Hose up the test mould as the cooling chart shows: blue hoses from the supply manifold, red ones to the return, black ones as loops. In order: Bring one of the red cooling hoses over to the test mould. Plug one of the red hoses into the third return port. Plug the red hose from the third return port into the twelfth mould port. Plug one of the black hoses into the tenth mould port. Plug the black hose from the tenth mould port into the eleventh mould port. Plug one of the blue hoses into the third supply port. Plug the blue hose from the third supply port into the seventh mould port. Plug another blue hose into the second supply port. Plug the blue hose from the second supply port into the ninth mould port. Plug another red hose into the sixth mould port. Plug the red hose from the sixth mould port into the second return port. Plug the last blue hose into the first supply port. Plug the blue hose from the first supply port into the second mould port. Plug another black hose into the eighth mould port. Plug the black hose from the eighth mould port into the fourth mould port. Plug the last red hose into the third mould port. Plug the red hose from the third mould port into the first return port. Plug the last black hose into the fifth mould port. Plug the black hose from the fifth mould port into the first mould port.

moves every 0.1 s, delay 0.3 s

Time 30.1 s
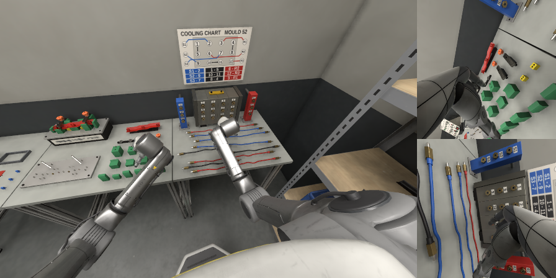C547 R525650408549576542441495580074t509490633i517612634m506547580r489544571e541640291 L409646351443581487530506405073t509510633i517389635m506453580r489456571e406631259

L512505493499495503500e519502502
hold
hold
hold
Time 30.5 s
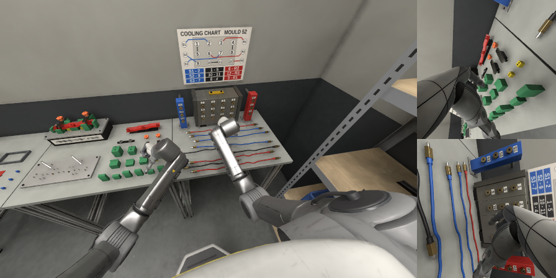C547 R525651409549576542441495580074t509490633i517612634m506547580r489544571e541640291 L417652346440577477542506410073t509510633i517389635m506453580r489456571e423636259

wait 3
L500499498
L499498498
hold
L499499498
hold
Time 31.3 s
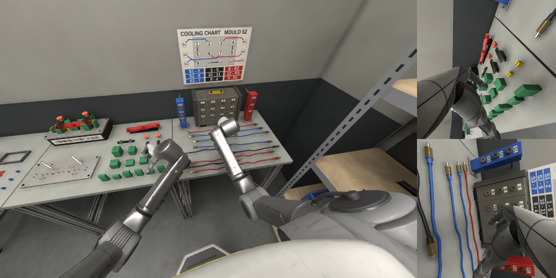C547 R525651409549576542441495580074t509490633i517612634m506547580r489544571e541640291 L418652346440576476543506410073t509510633i517389635m506453580r489456571e425637259

hold
L500499499
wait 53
B503500497
B511499487
B522497474
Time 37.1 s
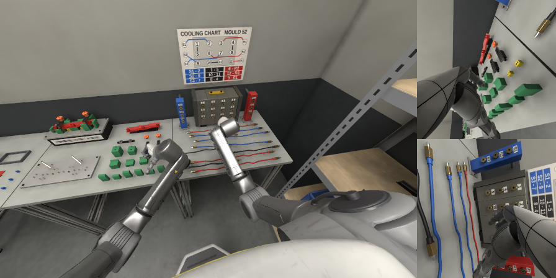C547 R525651409549576542441495580074t509490633i517612634m506547580r489544571e541640291 L418652346440576476543506410073t509510633i517389635m506453580r489456571e425637258

B532495461
B541494450
R502501501500500500500 B547492443
B550492440
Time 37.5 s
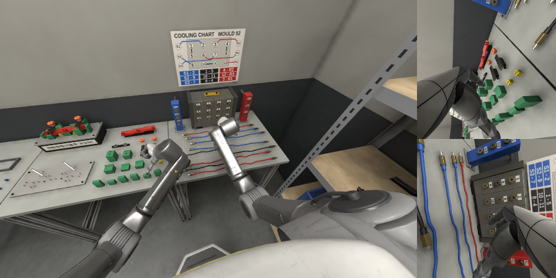C546 R525650410549576542441494580074t509490633i517612634m506547580r489544571e540640292 L418652347440577477543506410073t509510633i517389635m506453580r489456571e425637258

B549492441
B545493445
B539494453
B529496465
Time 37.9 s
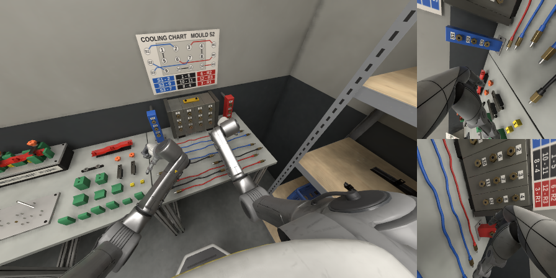C547 R525651408549576542441495580074t509490633i517612634m506547580r489544571e540640289 L418652346440577476543506410073t509510633i517389635m506453580r489456571e425637254

B518497479
hold
hold
hold
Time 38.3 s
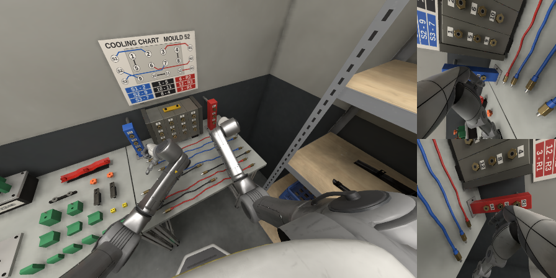C547 R525651407549577541440495580074t509490633i517612634m506547580r489544571e541640288 L418652345440576476543506410073t509510633i517389635m506453580r489456571e425637255

hold
hold
hold
hold
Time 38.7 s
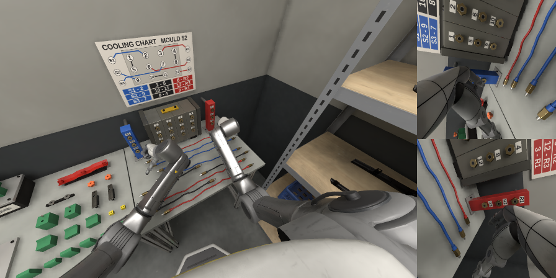C547 R525650408549576542440494580074t509490633i517612634m506547580r489544571e541640291 L418652346440577477543506410073t509510633i517389635m506453580r489456571e425637259

hold
hold
hold
hold
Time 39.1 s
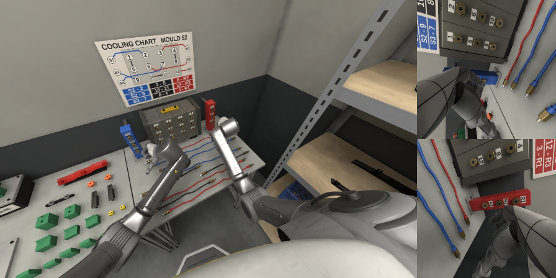C547 R525651408549576542441495580074t509490633i517612634m506547580r489544571e541640291 L418652346440576476543506410073t509510633i517389635m506453580r489456571e425637258

hold
hold
hold
hold
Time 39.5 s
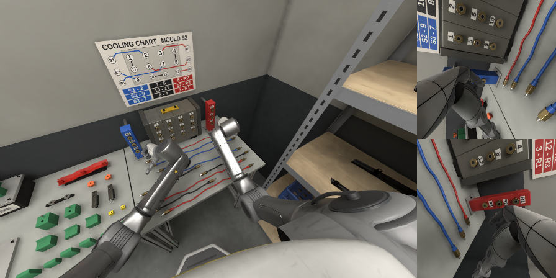C547 R525651408549576542441495580074t509490633i517612634m506547580r489544571e541640291 L418652346440576476543506410073t509510633i517389635m506453580r489456571e425637258

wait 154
R498501500t501505501i500492502e503498504 L499502501t501495501i500503501
R497504503t501508501i499488502e506498506 L497504504t501492501i499506501
R495507506t502510500i500486501e510496510 L496507506t502490500i500509500
R493509508t502510500i500488500e513495512 L495508508t502490500i500510500
R494509508t502510500i500490500e515494513 L495510509t502490500i500509499
